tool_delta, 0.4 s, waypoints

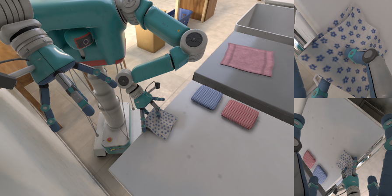R -147 245 200, 47 80 -36, -47 58 67, 126, tips 0 -73 123, 73 0 123, 0 73 124, -73 0 123. L 6 560 377, 56 75 -35, 69 -66 -31, 15, tips 0 12 124, 96 0 108, 0 -17 124, -96 0 109. Camera 572, -5 76 65, 100 6 0

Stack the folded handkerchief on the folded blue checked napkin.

R500500501t500500500i500500500m500500500r500500500 L499499499500500500485t500492500i499500500m500508500r500500499
